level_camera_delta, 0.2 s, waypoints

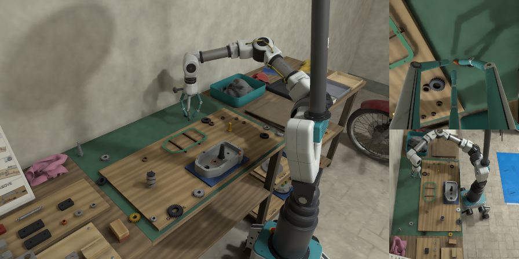R 1 840 1368, 1 100 3, 14 -3 99, 28, tips 0 -20 199, 18 10 199, -18 10 199. Base. Camera 872, 2 56 83, 100 -3 0

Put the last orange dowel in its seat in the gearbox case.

R498506498t500500500i500500500m500500500 B500500500
